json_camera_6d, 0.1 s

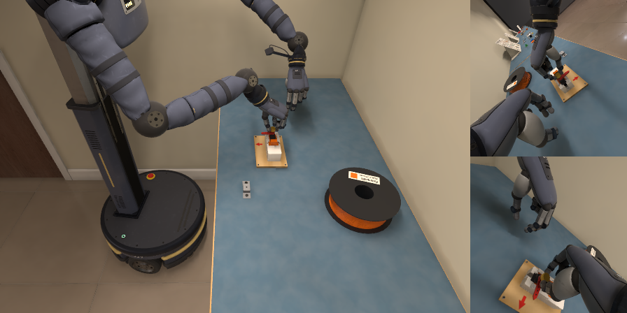R 135 -100 1033, -1 72 69, 100 -2 4, 4, tips 15 33 124, 16 59 125, 6 45 70, -10 41 63, -22 40 57. L 206 -197 1111, -1 72 69, 2 -69 72, 26, tips 15 -27 125, 24 -67 126, 7 -68 125, -10 -40 66, -22 -39 59. Base. Camera 729, 1 -72 -69
{"right": {"position": [0.135, -0.100, 1.033], "rotation": [-0.044, -0.689, 0.723, 0.999, -0.024, 0.038], "gripper": 0.004, "thumb": [0.015, 0.033, 0.124], "index": [0.016, 0.059, 0.125], "middle": [0.006, 0.045, 0.070], "ring": [-0.010, 0.041, 0.063], "little": [-0.022, 0.040, 0.057]}, "left": {"position": [0.206, -0.197, 1.111], "rotation": [-1.000, -0.021, 0.011, 0.023, -0.691, 0.722], "gripper": 0.026, "thumb": [0.015, -0.027, 0.125], "index": [0.024, -0.067, 0.126], "middle": [0.007, -0.068, 0.125], "ring": [-0.010, -0.040, 0.066], "little": [-0.022, -0.039, 0.059]}, "base": [0.000, 0.000, 0.000]}

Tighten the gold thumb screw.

{"right": {"position": [0.135, -0.100, 1.033], "rotation": [-0.043, -0.689, 0.723, 0.999, -0.024, 0.037], "gripper": 0.007, "thumb": [0.017, 0.029, 0.124], "index": [0.015, 0.063, 0.125], "middle": [0.006, 0.045, 0.069], "ring": [-0.010, 0.041, 0.062], "little": [-0.021, 0.040, 0.056]}, "left": {"position": [0.205, -0.197, 1.111], "rotation": [-1.000, -0.021, 0.011, 0.023, -0.691, 0.722], "gripper": 0.026, "thumb": [0.015, -0.026, 0.125], "index": [0.024, -0.068, 0.125], "middle": [0.007, -0.068, 0.125], "ring": [-0.010, -0.040, 0.066], "little": [-0.022, -0.039, 0.059]}, "base": [0.000, 0.000, 0.000]}
